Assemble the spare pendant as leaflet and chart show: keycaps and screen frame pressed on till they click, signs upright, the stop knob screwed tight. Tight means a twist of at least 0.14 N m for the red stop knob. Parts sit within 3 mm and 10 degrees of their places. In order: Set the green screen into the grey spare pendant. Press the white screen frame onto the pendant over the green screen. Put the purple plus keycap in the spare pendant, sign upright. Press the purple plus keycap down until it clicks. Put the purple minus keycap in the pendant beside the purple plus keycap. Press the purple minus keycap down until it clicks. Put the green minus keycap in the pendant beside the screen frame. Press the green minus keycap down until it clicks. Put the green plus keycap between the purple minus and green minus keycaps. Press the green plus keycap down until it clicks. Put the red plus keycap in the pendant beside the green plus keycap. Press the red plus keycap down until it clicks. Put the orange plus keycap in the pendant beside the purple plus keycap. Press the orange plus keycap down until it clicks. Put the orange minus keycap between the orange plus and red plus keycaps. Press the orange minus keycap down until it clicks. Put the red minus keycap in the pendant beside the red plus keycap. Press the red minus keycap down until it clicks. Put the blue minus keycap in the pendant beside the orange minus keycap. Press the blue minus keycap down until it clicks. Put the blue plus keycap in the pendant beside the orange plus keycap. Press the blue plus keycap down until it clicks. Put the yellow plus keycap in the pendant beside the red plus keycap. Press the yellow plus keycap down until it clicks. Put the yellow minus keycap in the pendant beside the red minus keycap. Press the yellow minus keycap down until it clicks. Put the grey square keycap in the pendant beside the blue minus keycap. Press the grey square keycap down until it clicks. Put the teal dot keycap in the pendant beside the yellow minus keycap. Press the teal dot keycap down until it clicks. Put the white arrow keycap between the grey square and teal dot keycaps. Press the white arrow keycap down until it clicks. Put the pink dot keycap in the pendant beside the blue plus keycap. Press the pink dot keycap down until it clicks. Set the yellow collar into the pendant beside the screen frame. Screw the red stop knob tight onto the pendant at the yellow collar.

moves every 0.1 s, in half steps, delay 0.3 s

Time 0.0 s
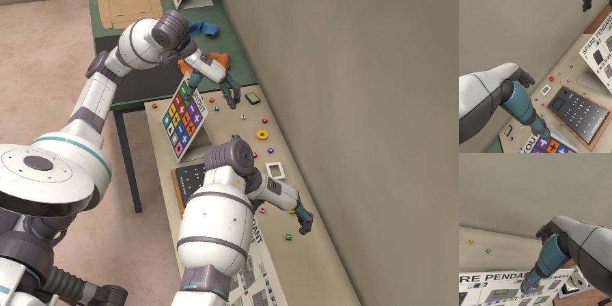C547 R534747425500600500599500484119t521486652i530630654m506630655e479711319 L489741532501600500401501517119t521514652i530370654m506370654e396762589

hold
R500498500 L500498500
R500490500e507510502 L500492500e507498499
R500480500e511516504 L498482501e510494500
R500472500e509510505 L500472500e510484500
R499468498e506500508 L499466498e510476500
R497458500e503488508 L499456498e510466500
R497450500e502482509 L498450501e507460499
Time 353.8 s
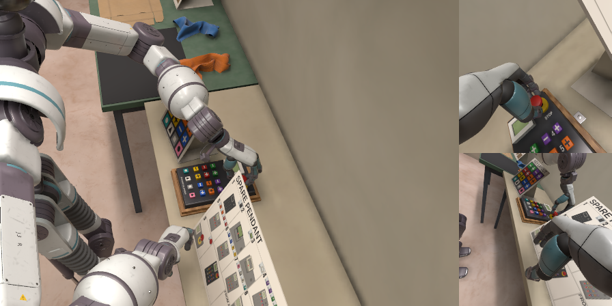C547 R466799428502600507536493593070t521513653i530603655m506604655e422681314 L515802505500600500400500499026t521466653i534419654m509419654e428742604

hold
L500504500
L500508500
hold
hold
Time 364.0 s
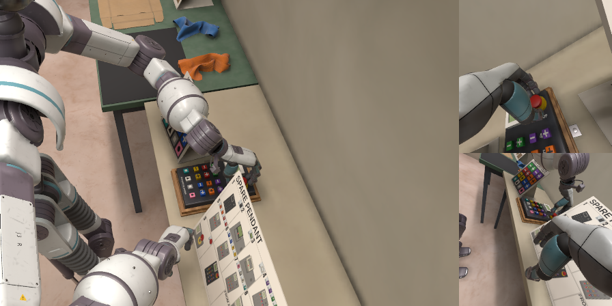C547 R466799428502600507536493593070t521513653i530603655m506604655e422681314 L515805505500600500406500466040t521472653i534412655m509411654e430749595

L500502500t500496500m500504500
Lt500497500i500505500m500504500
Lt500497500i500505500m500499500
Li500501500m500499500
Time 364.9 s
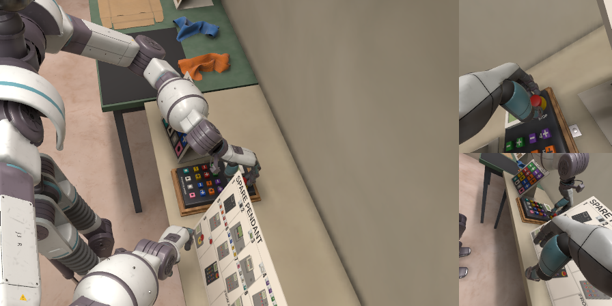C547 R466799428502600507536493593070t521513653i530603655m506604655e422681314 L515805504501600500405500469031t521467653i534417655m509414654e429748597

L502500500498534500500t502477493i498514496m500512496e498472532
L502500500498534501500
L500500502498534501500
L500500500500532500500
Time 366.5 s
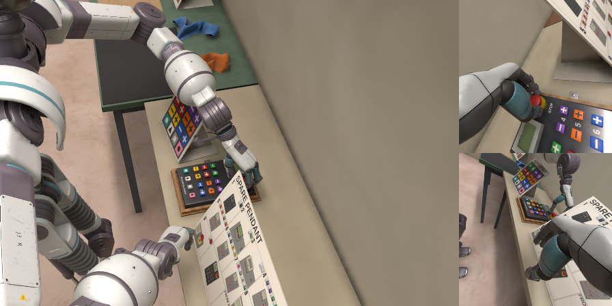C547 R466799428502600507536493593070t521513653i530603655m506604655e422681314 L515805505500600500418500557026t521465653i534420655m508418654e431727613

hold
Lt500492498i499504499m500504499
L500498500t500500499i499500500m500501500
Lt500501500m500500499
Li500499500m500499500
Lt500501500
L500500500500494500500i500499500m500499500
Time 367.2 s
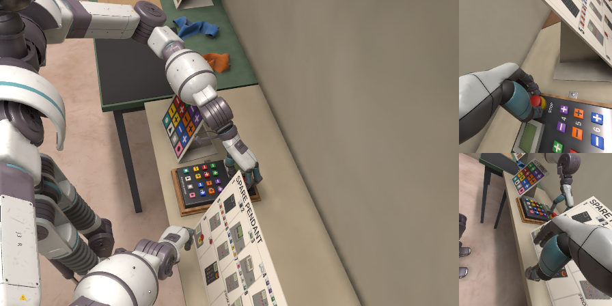C547 R466799428502600507536493593070t521513653i530603655m506604655e422681314 L515805505500600500418500557028t521467653i534419655m509417655e431727614

L500500498500466500500t500504500i500495500m500495500e491528487
L499500498500432500500t500505500i500492500m500494500
L499500498500414500500i500494499m500496500
L499500498502410499500i500498500m500499500e496576441
L501498496502410499500
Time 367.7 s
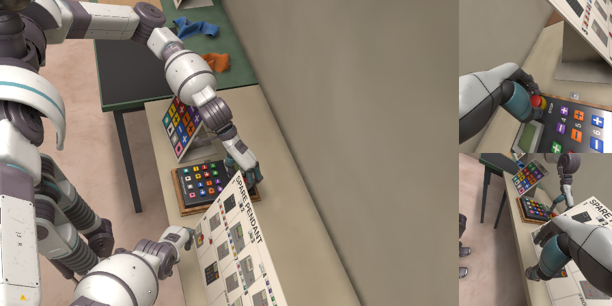C547 R466799428502600507536493593070t521513653i530603655m506604655e422681314 L515805505500600500413500550033t521469653i534416655m509415654e430729613

L501498496502414499500e515560423
L499502498502444499500
L500500498504478499500
hold
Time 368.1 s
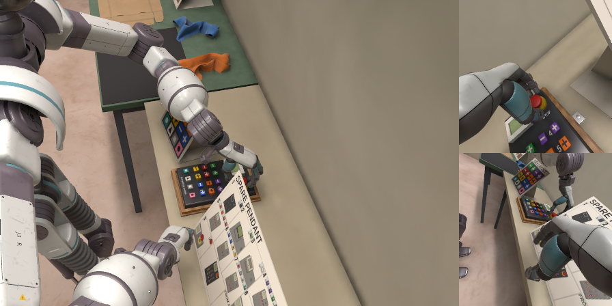C547 R466799428502600507536493593070t521513653i530603655m506604655e422681314 L515805504500600498402499482041t521473653i534411655m509411655e429748598

hold
L500502502t500498500i500503500m500502500
L500502500t500495500i500507500m500505500
L500502500
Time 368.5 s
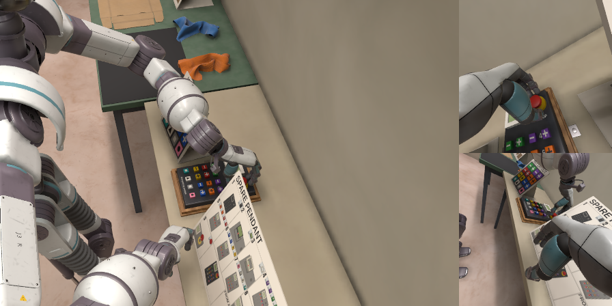C547 R466799428502600507536493593070t521513653i530603655m506604655e422681314 L515805504500600499406500466041t521473653i534411655m509411655e430749595

Lt500496500i500507499m500505500
Lt500497500i500502499m500505500
L498502500500502500500t500497501m501500500
L498500500500512500500t500498499i499503499m500502499
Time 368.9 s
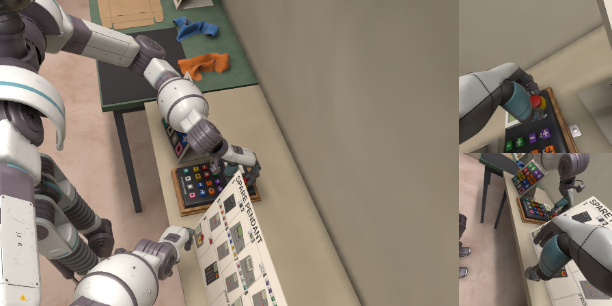C547 R466799428502600507536493593070t521513653i530603655m506604655e422681314 L515805504500600500406500466032t521468653i534417655m509415655e430749595

L498500500500526500500t501488497i499508499m500506498
L500500500500532500500t502480494i498512497m499512496
L500500500498534500500t502478494i498513497m499512496e496472532
L500500500498534500500t502477493
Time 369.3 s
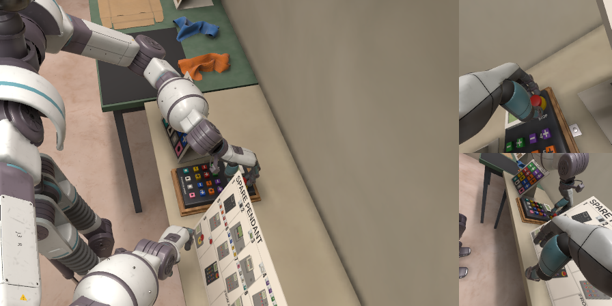C547 R466799428502600507536493593070t521513653i530603655m506604655e422681314 L515805504500600500404500471029t522467653i534418654m509416655e429748597

L500500500498534500500t502476493i498514497m500512496
L500500502500534502500i498513496
L500500500500534502500
L500500500498534500500
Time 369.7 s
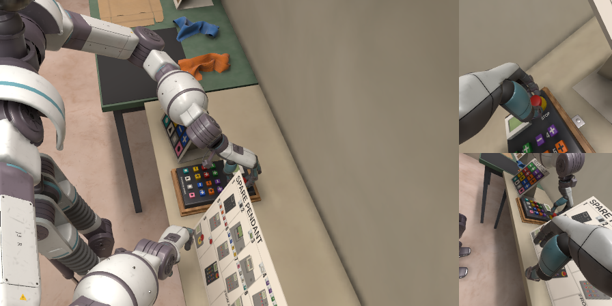C547 R466799428502600507536493593070t521513653i530603655m506604655e422681314 L515805504501600500400501495026t522465653i534420655m508418654e428743603

L500500502498532500500t501477493i499512496m500511496
L500500502500532500500e507468522
L502500500500534502500
L502500500498534501500t501478494i498511497m499510496
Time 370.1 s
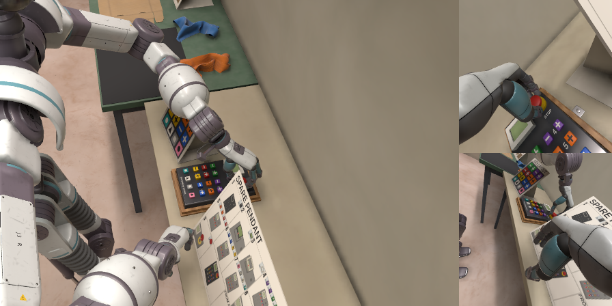C547 R466799428502600507536493593070t521513653i530603655m506604655e422681314 L515805504500600500401500516026t522466653i533421655m509419654e428739607

L502500500498534501500
L500500500500534500500
L502500500500530500500t501479494i498510497
L502500500500520502500
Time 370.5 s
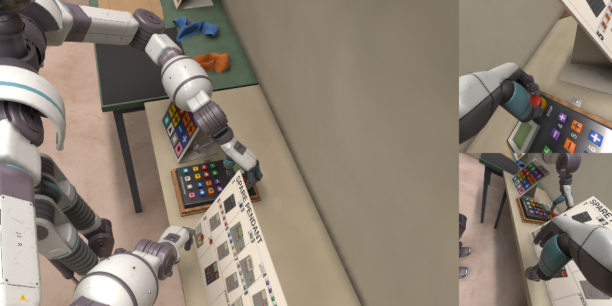C547 R466799428502600507536493593070t521513653i530603655m506604655e422681314 L515805505500600500408500539026t521466653i534421654m509419654e429733611

Lm500509497
hold
L500500500498500500500
hold
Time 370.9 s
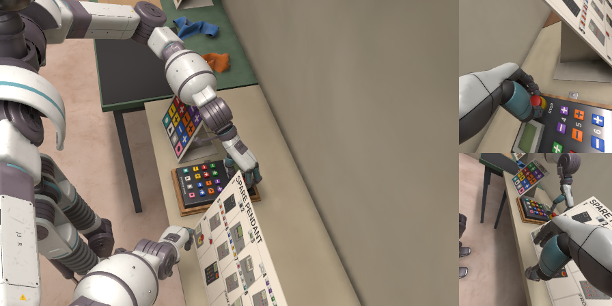C547 R466799428502600507536493593070t521513653i530603655m506604655e422681314 L515805505500600500418500557026t522466653i534420655m508419654e431727613

hold
Lt499484496i499508498m500507498
L500498500t500495499i500503499m500502499
Lt500501500i500499500m500499500
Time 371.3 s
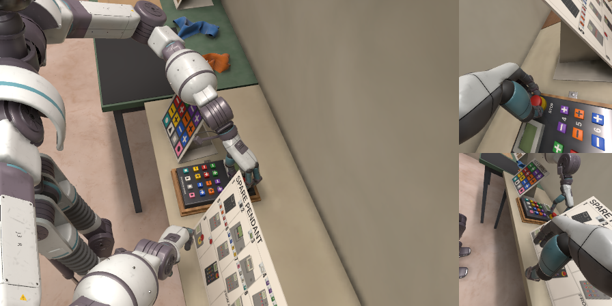C547 R466799428502600507536493593070t521513653i530603655m506604655e422681314 L515805505500600500418500557026t523466653i534420655m509419655e431727614

hold
Li500499500m500499500
L500500500500494500500t500501500m500499500
L500500498500464500500t500503500i500497500m500497500e491530487
L499500498502432500500t499506500i500492500m500494500
L499500498502414500500
L500500498502410499500t499502500i500496500e494576441
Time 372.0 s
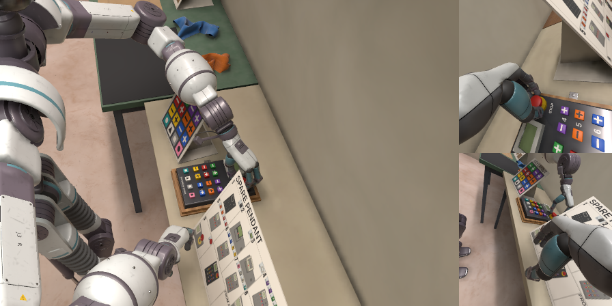C547 R466799428502600507536493593070t521513653i530603655m506604655e422681314 L515805505500600499413500549032t523469653i534418655m509416655e430729613

L500500498502410499500
L500498498502416499500e513560425
L499500498504444499500
hold
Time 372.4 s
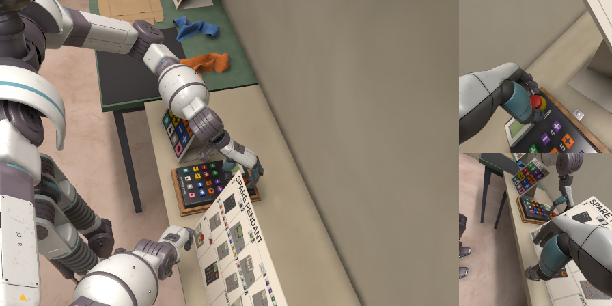C547 R466799428502600507536493593070t521513653i530603655m506604655e422681314 L515805505499600498401499490042t522473653i534411655m509411655e428744602

hold
L500502502502500499500
hold
hold
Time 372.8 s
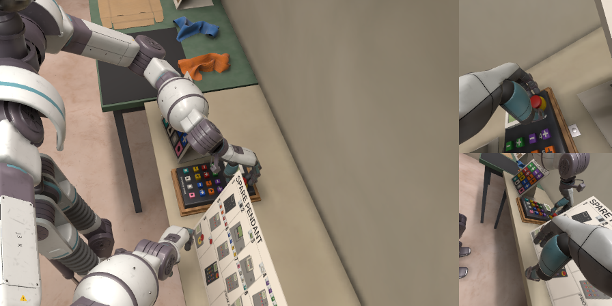C547 R466799428502600507536493593070t521513653i530603655m506604655e422681314 L515805504500600499406500466041t522473653i534411655m509411655e430749595

Lt500497500i500503500m501502500
L500502498t500494500i500506500m501506500
Li500506500
Lt500495500i500506500m500506500
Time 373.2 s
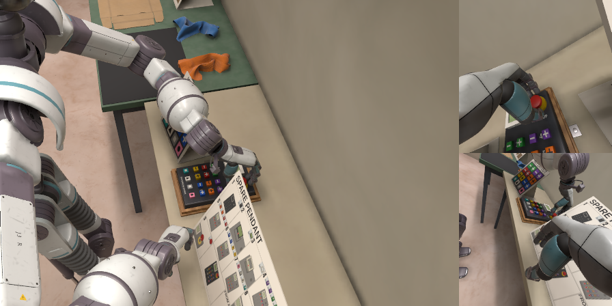C547 R466799428502600507536493593070t521513653i530603655m506604655e422681314 L515805504501600500406500466040t522472653i534412655m509411655e430749595

Lt500496500i500505500m500501500
L498500500500502500500t500500499i500501499m500502499
L498500500500514500500t500491497i499504498m499506497
L500500502500526500500t501483495i498508497m499510496
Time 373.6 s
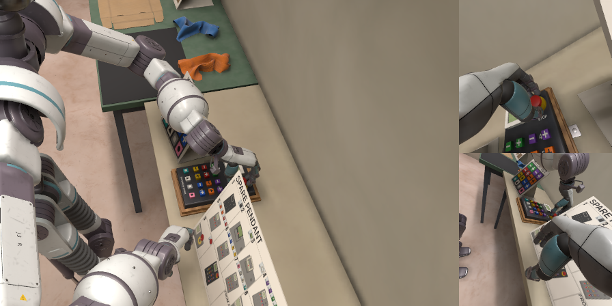C547 R466799428502600507536493593070t521513653i530603655m506604655e422681314 L515805504501600500406501466029t522467654i534419655m510416655e430749595

L500500502500532500500t501483496
L500498502498534500500t500481495i499509498m500510497e498472534
L500498500498534501500t499479494i499511497m500510496
L502500500498534501500t498477493i499512497m500512496
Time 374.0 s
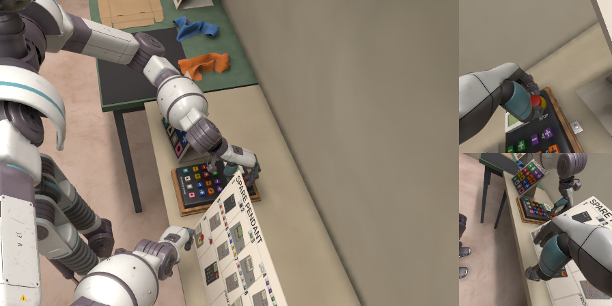C547 R466799428502600507536493593070t521513653i530603655m506604655e422681314 L515805504501600500402501480026t524465653i533419654m509418654e429747599

L502498500500534500500
L500498500498532500500m500511496
L500500500498526500500t497477493
L500500500498518500500
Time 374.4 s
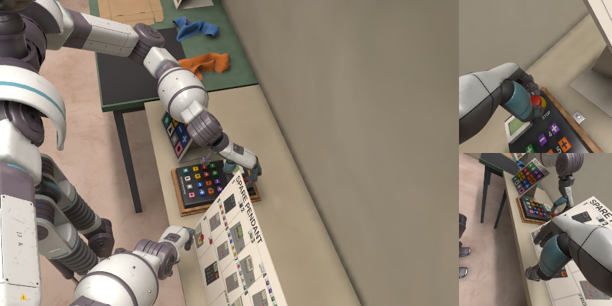C547 R466799428502600507536493593070t521513653i530603655m506604655e423681314 L515805504500600500400500504025t525465653i534420654m509419654e429742605

L500500500500494500500
Lt496477493
hold
hold
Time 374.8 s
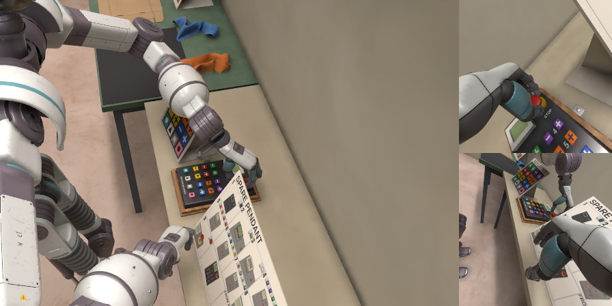C547 R466799428502600507536493593070t521513653i530603655m506604655e422681314 L515805505500600500401500513025t525465653i534420654m509418654e428740607

L500500500500500500500
L500500500500502500500
L502498500500506500500t496477493i498510497
L501498502500508500500
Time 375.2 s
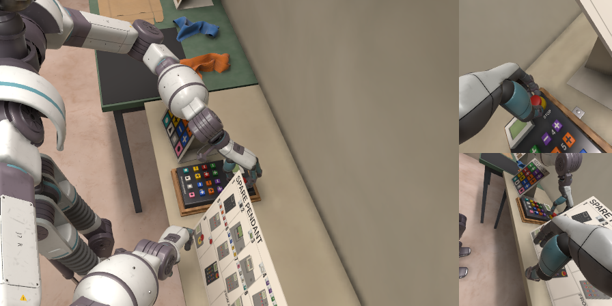C547 R466799428502600507536493593070t521513653i530603655m506604655e423681314 L515805504500600500401500510025t524465653i534421654m509418654e428741606

L501498502500506500500
hold
hold
Lt497487497i499506499m500506498
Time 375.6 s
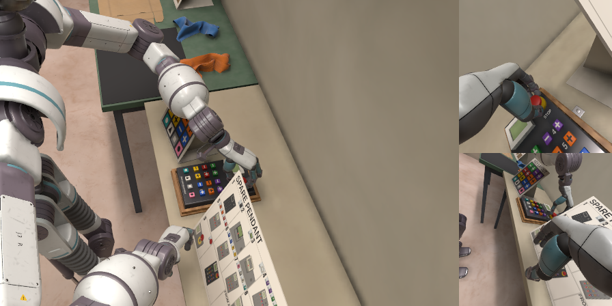C547 R466799428502600507536493593070t521513653i530603655m506604655e423681314 L515805505500600500401500513025t524465653i534421654m509418654e428740607

Lt500499500i500501500m500501500
Lt500501500i500499500m500499500
hold
Lt499500500i500499500m500499500
Lt499500500i500499500m500499500
Lt499504500i500495500m500495500
Lt498508500i500490500m500491500
Lt497512500i499488500m500489500
Lt498508500m500493500
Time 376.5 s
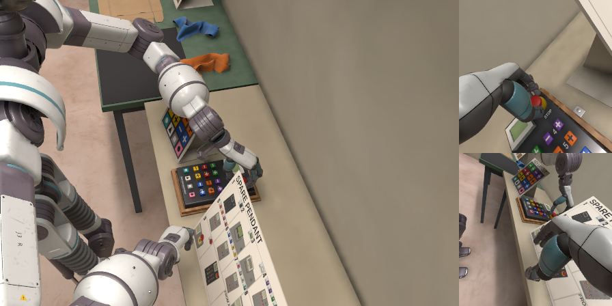C547 R466799428502600507536493593070t521513653i530603655m506604655e423681314 L515805505500600500401500514031t524468653i534417654m509415655e428740607

hold
hold
hold
hold
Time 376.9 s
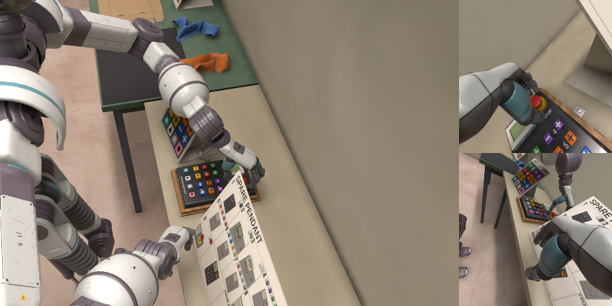C547 R466799428502600507536493593070t521513653i530603655m506604655e423681314 L515805505500600500401500514053t522479653i533406655m509405655e428740607

L500498500
L500490500
L500482500
L500476500
L498464500e511480507
L494436499e516470510
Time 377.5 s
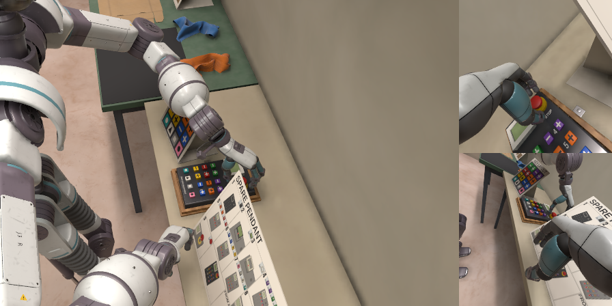C547 R466799428502600507536493593070t521513653i530603655m506604655e423681314 L515803505500600500401500514053t522479653i533406655m509405655e428739607

L486412497e517464513
L471402493501498502500e513466514
L455406489501496502500e512472511
L440414485500494502500e508478508
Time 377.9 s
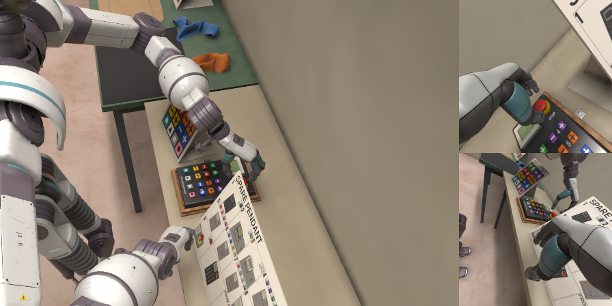C547 R466799428502600507536493593070t521513653i530603655m506604655e423681314 L514791504501600500401501514053t522479653i533406655m509405655e430734610

L436432484500494500500
L440452485502496500500
L452476488501496502500
L469492492
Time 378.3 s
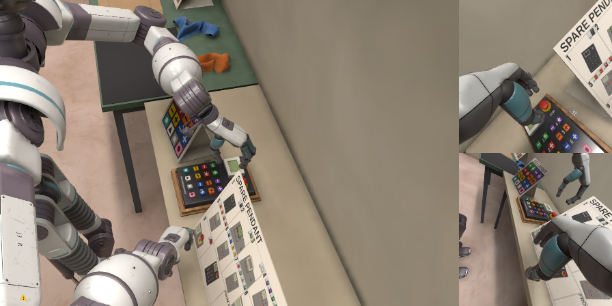C547 R466799428502600507536493593070t521513653i530603655m506604655e423681314 L503773502501600499401501510053t522479653i533406655m509405655e432730612

L487500495
hold
hold
hold
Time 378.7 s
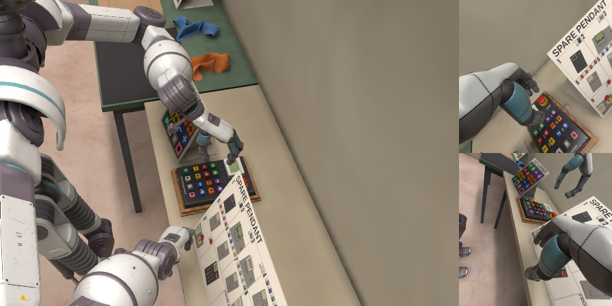C547 R466799428502600507536493593070t521513653i530603655m506604655e423681314 L496770500500600500400500509053t522479653i533406655m509405655e431730611

hold
hold
L500498500
L502496500
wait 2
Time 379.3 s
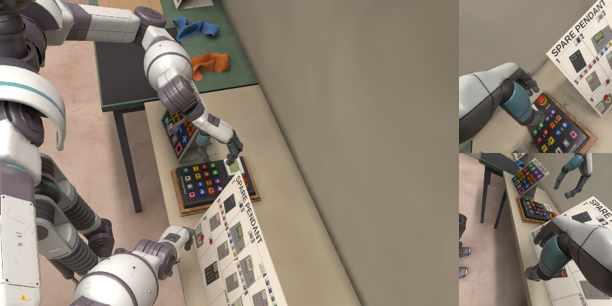C547 R466799428502600507536493593070t521513653i530603655m506604655e423681314 L496770500500600500400500509053t522479653i533406655m509405655e432730611

hold
hold
hold
hold
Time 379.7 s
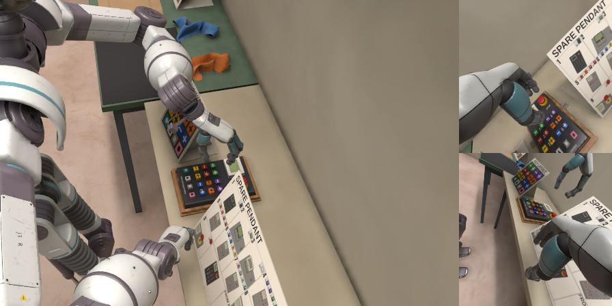C547 R466799428502600507536493593070t521513653i530603655m506604655e423681314 L496770500500600500400500509053t522479653i533406655m509405655e432730611

hold
hold
hold
hold
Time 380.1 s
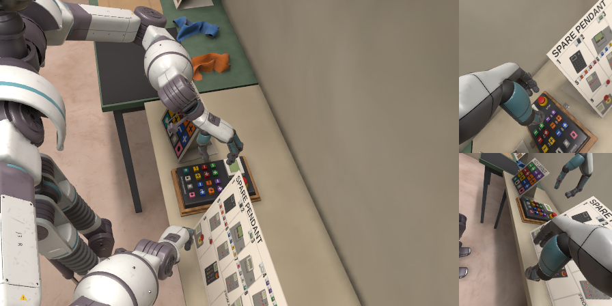C547 R466799428502600507536493593070t521513653i530603655m506604655e423681314 L496770500500600500400500509053t522479653i533406655m509405655e432730611

hold
hold
hold
hold
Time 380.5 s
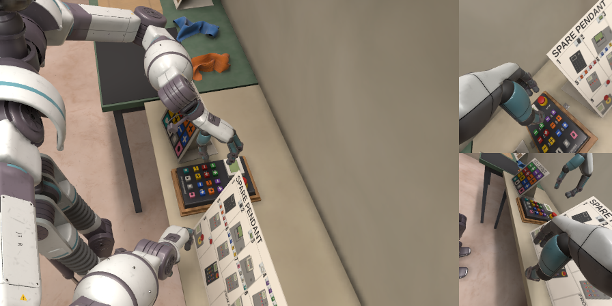C547 R466799428502600507536493593070t521513653i530603655m506604655e423681314 L496770500500600500400500509053t522479653i533406655m509405655e432730611

done
